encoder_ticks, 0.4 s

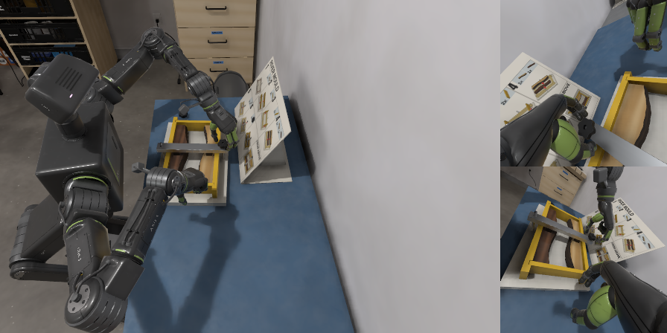R joints 144 73 -118 138 109 -60 15, 320 -180 125, 0 0 -100, 65 76 0, 49, tips 15 15 125, 24 79 125, 7 79 125, -10 40 66, -21 39 59. L joints 117 35 -103 108 95 -53 28, 461 31 110, 0 0 -100, -67 74 0, 47, tips 15 -16 124, 24 -78 125, 7 -78 125, -10 -40 66, -21 -39 59. Torso joints 281. Base. Camera 334 -766 946, 18 61 -77, 97 -24 4
3689,2877,705,3615,3284,1368,2222,49,15,15,125,24,79,125,7,79,125,-10,40,66,-21,39,59,3375,2451,881,3279,3133,1446,2363,47,15,-16,124,24,-78,125,7,-78,125,-10,-40,66,-21,-39,59,281,0,0,2048

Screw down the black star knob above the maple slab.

3689,2878,705,3615,3284,1368,2222,49,15,15,125,23,79,125,7,78,125,-10,40,66,-21,39,60,3473,2326,810,3323,2973,1259,3014,48,15,-15,124,24,-78,125,7,-78,126,-10,-40,66,-21,-39,59,281,0,0,2048
